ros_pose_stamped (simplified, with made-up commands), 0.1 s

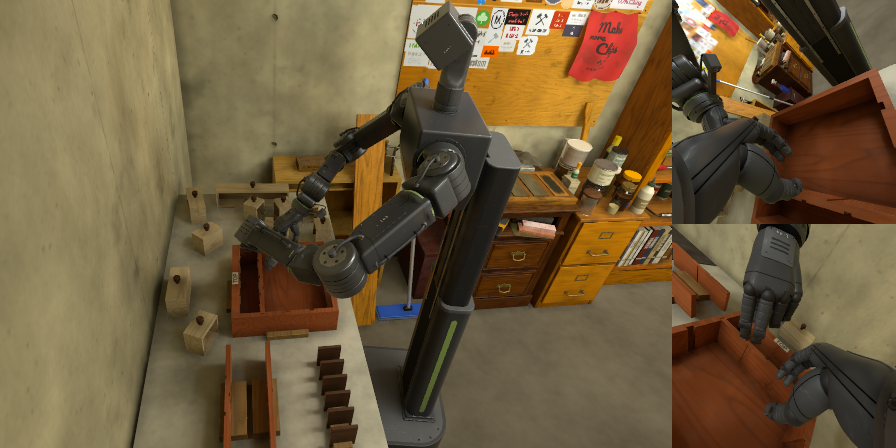R 435 25 157, -6 14 -99, 93 37 0, 30, tips 13 18 105, 20 61 105, 6 60 105, -9 34 55, -18 33 50. L 455 124 172, 15 -10 -98, 65 76 2, 30, tips 13 -18 105, 20 -61 106, 5 -61 105, -8 -34 56, -18 -33 50. Base. Camera 338 1079 1068, -3 -79 -61, -100 -2 9
right_pose: {position: {x: 0.4351, y: 0.0251, z: 0.1569}, orientation: {x: -0.560, y: -0.825, z: -0.044, w: 0.064}}
right_gripper: {position: 0.0302}
right_thumb: {thumb_x: 0.0132, thumb_y: 0.0178, thumb_z: 0.1046}
right_index: {index_x: 0.0199, index_y: 0.0609, index_z: 0.1053}
right_middle: {middle_x: 0.0055, middle_y: 0.0604, middle_z: 0.1050}
right_ring: {ring_x: -0.0085, ring_y: 0.0339, ring_z: 0.0554}
right_little: {little_x: -0.0179, little_y: 0.0326, little_z: 0.0500}
left_pose: {position: {x: 0.4553, y: 0.1236, z: 0.1715}, orientation: {x: 0.346, y: 0.934, z: -0.020, w: 0.089}}
left_gripper: {position: 0.0301}
left_thumb: {thumb_x: 0.0127, thumb_y: -0.0181, thumb_z: 0.1045}
left_index: {index_x: 0.0196, index_y: -0.0609, index_z: 0.1056}
left_middle: {middle_x: 0.0051, middle_y: -0.0607, middle_z: 0.1053}
left_ring: {ring_x: -0.0080, ring_y: -0.0341, ring_z: 0.0558}
left_little: {little_x: -0.0177, little_y: -0.0329, little_z: 0.0502}
base: {forward: 0.0000, left: 0.0000, turn_left: 0.000}

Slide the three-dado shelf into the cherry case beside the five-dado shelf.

right_pose: {position: {x: 0.4351, y: 0.0254, z: 0.1569}, orientation: {x: -0.560, y: -0.825, z: -0.044, w: 0.063}}
right_gripper: {position: 0.0304}
right_thumb: {thumb_x: 0.0131, thumb_y: 0.0174, thumb_z: 0.1046}
right_index: {index_x: 0.0199, index_y: 0.0615, index_z: 0.1051}
right_ring: {ring_x: -0.0086, ring_y: 0.0339, ring_z: 0.0545}
right_little: {little_x: -0.0173, little_y: 0.0325, little_z: 0.0495}
left_pose: {position: {x: 0.5101, y: 0.1526, z: 0.1817}, orientation: {x: 0.101, y: 0.991, z: -0.007, w: 0.083}}
left_thumb: {thumb_x: 0.0126, thumb_y: -0.0176, thumb_z: 0.1045}
left_ring: {ring_x: -0.0081, ring_y: -0.0342, ring_z: 0.0550}
left_little: {little_x: -0.0179, little_y: -0.0333, little_z: 0.0496}
base: {forward: -0.0002, left: 0.0000, turn_left: 0.000}
